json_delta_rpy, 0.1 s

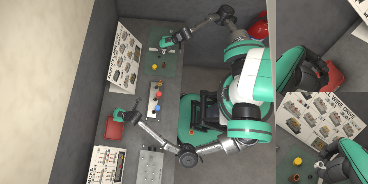R 457 -268 219, 0 0 -100, 100 0 0, 9, tips 15 34 124, 24 59 125, 6 59 125, -10 43 55, -22 42 51. L 667 167 178, -1 0 -100, -97 23 1, 8, tips 15 -34 124, 24 -53 125, 6 -60 125, -10 -43 55, -22 -42 51. Base. Camera 493 336 1281, 8 -28 -96, -99 -13 -5

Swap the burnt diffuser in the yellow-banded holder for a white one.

{"right": {"position": {"x": 0.2, "y": 18.9, "z": 3.2}, "grip": 0.00}, "left": {"position": {"x": 12.2, "y": 9.3, "z": -8.6}, "grip": 0.00}}
